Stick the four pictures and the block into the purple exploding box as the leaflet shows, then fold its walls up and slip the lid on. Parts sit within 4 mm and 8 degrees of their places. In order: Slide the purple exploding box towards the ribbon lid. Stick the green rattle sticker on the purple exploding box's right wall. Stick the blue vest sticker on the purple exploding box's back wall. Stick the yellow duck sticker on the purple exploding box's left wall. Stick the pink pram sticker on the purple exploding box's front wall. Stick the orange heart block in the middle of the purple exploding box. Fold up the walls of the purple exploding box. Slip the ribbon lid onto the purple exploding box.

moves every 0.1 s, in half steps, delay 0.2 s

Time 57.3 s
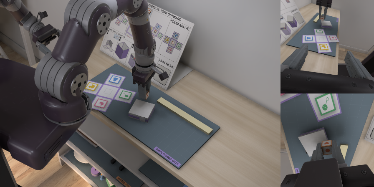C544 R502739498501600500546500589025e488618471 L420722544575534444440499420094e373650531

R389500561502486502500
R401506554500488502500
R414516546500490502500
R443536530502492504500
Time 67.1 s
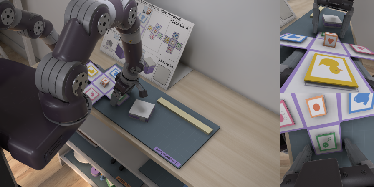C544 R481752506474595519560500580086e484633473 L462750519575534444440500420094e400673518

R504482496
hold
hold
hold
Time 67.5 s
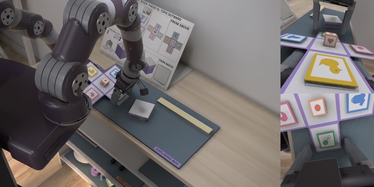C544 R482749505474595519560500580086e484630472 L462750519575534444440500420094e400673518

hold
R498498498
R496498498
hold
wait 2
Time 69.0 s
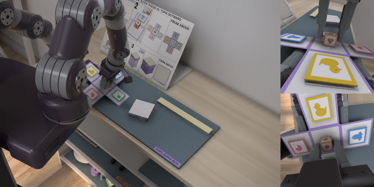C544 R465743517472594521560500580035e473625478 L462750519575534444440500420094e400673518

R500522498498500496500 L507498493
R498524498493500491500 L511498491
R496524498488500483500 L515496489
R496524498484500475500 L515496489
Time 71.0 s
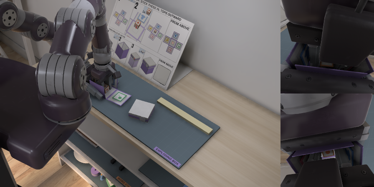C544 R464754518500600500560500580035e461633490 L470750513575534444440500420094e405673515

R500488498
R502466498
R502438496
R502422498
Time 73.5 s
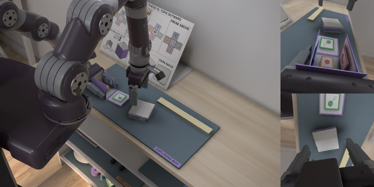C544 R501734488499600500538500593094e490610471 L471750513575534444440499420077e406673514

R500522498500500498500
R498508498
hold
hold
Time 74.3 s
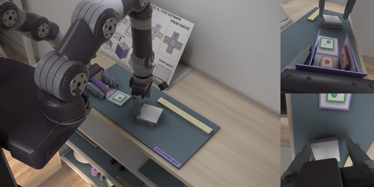C544 R503743486500600500537500593094e493618473 L471750513575534444440499420077e406673514

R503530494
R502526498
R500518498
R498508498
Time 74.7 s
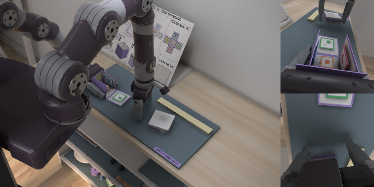C544 R504749486500600500537500593094e495623473 L471750513575534444440499420077e406673514

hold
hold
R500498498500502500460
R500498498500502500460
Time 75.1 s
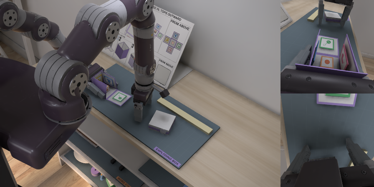C544 R504751486500600500537500593094e496625474 L471750513575534444440499420077e406673514

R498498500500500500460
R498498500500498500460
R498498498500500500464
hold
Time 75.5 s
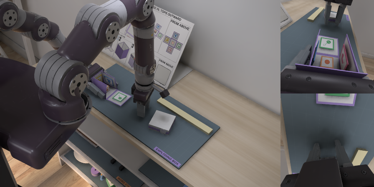C544 R504751486500600500538500593036e496625474 L471750513575534444440499420077e406673514

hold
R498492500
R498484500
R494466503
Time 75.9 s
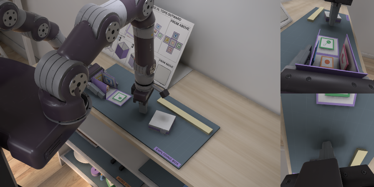C544 R504751486500600500538500593000e496625474 L471750513575534444440499420077e406673514

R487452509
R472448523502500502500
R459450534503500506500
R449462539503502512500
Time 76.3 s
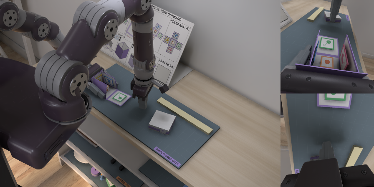C544 R503745487500600500538500593000e494619473 L471750513575534444440499420077e406673514

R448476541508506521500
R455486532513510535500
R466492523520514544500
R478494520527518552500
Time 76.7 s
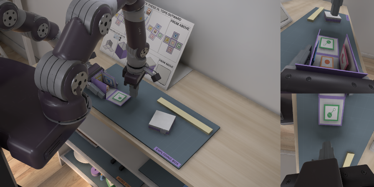C544 R493737495491600503540500592000e487613474 L471750513575534444440499420077e406673514

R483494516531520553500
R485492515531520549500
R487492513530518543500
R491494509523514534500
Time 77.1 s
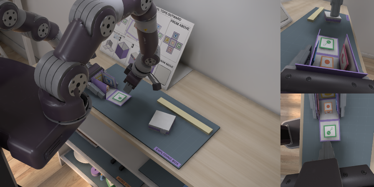C544 R487735499459589523550501586000e496619467 L471750513575534444440499420077e406673514

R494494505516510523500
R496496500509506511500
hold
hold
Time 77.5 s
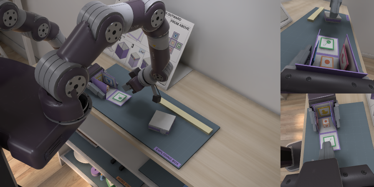C544 R486734502443571541559501581000e503627462 L471750513575534444440499420077e406673514

R511500489495498492540
R528504473489494485540
R552506453481490472540
R572508435474486460540
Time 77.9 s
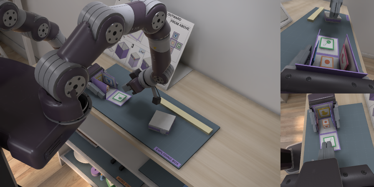C544 R487734501443571542559500581015e504627462 L471750513575534444440499420077e406673514

R585506426469482453539
R593506419469482447500
R593506421471482447500
R587508425473482448500
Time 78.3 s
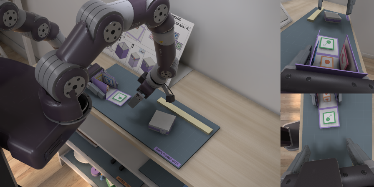C544 R501736488461589523551500586094e505619458 L471750513575534444440499420077e406673514

R567516445480486460500
R543524466487492471500
R520524482
R506518495497498492500
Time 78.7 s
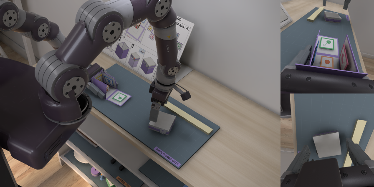C544 R519739473493600503540500591094e506615457 L471750513575534444440499420077e406673514

R500508498
hold
R498498498
R498498498500500500500
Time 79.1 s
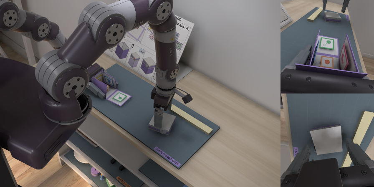C544 R522743471500600500539500592094e507618458 L471750513575534444440499420077e406673514

hold
hold
R496508500500502500500
R496518502
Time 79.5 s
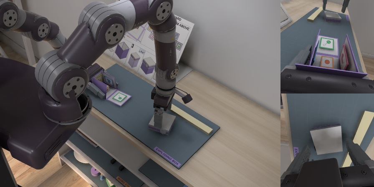C544 R522743471500600500539500592094e507618458 L471750513575534444440499420077e406673514

R496526502
R494528501500502500500
R496524500
R498516498
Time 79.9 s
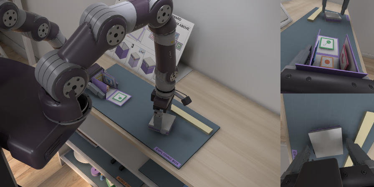C544 R522748472500600500540501592094e508624460 L471750513575534444440499420077e406673514

R498508498
hold
hold
hold
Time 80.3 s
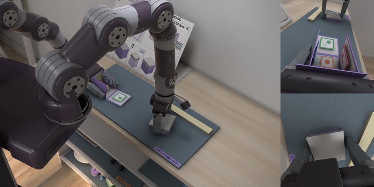C544 R522751471500600500540501591094e508626460 L471750513575534444440499420077e406673514

hold
R500498500500500500460
R498498500500500500460
R498498498500500500460
R498498498500500500490
R498496498500500500490
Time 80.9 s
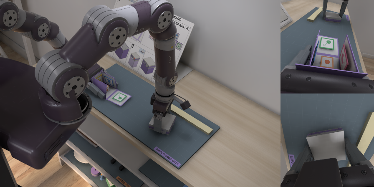C544 R522751472500600500540500591083e508626460 L471750513575534444440499420077e406673514

R498492500500500500490
R496482502
R489466507
R479452514
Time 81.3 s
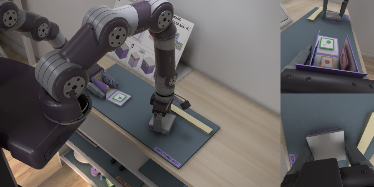C544 R522750472500600500540501592083e508625460 L471750513575534444440499420077e406673514

R463450530
R446456543500500502500
R431468555502500504500
R424480564503500506500
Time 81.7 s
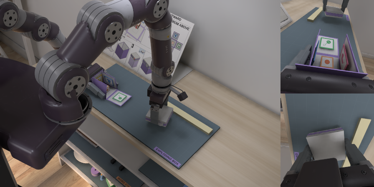C544 R518742476500600500540500591083e503617462 L471750513575534444440499420077e406673514

R420484566505500510500
R424486562507502515500e461496530
R436490548513508527500e491506511
R449496537518512540500
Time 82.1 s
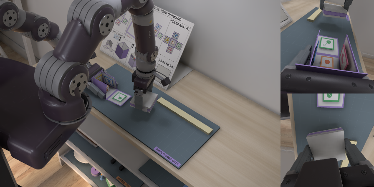C544 R500736490495600502541500591083e489612471 L471750513575534444440499420077e406673514

R462496528527516552500
R470494523533518555500
R476492522535518553500
R480492520533518549500
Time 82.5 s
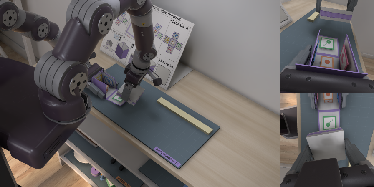C544 R490736497471595514548502588083e493616469 L471750513575534444440499420077e406673514

R485494513528514538500
R491496509518510524500
R494498505509504511500
hold
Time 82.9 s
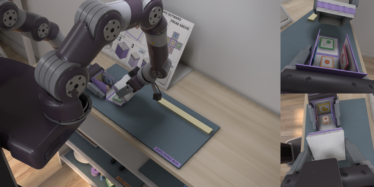C544 R486734502445574539558500582083e502626462 L471750513575534444440499420077e406673514

hold
R498498498
R498500498
R500516496
R501532494
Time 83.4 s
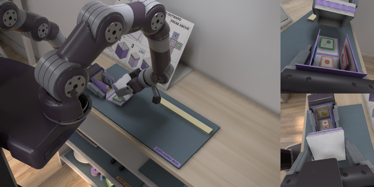C544 R486734502442570543559500580083e503628462 L471750513575534444440499420077e406673514

R500536496
R496532500
R492524503
R488514505500502500500
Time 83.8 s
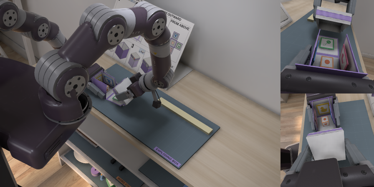C544 R486740502442569542559500581083e504634462 L471750513575534444440499420077e406673514

R485504509
R481498512
R483492510
R484488506
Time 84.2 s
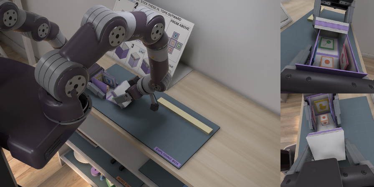C544 R484744503442569543560500580083e503638463 L471750513575534444440499420077e406673514

R488480505
R490474505
R486468505
R483466508
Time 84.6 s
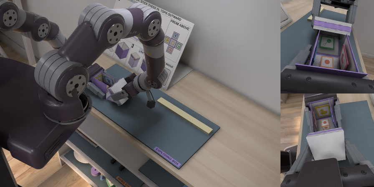C544 R481742505442570543560500580083e501635465 L471750513575534444440499420077e406673514

R479468512495500494500
R477472514491500487500
R472478519481498474500
R468488521472498464500
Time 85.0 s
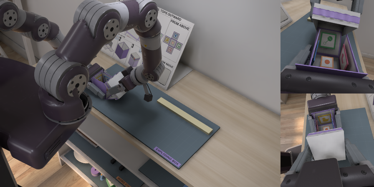C544 R478735507444571542560500580083e497628466 L471750513575534444440499420077e406673514

R466492523470498461500
R466496521472500460500
R470498521477500468500
R474498519484500477500
